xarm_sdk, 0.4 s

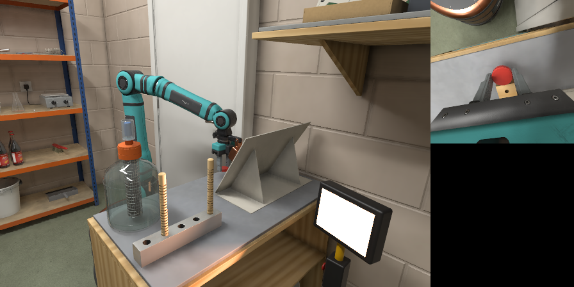R 518 178 57, 0 0 -100, -2 100 0, 42. Camera 1347 -599 517, -72 63 -29, 65 76 1
arm.set_servo_cartesian([518.3, 177.6, 56.6, -179.8, 0.0, -178.7])
arm.set_gripper_position(322)

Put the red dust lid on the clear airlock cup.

arm.set_servo_cartesian([519.0, 169.2, 94.5, -179.8, -0.1, -180.7])
arm.set_gripper_position(241)
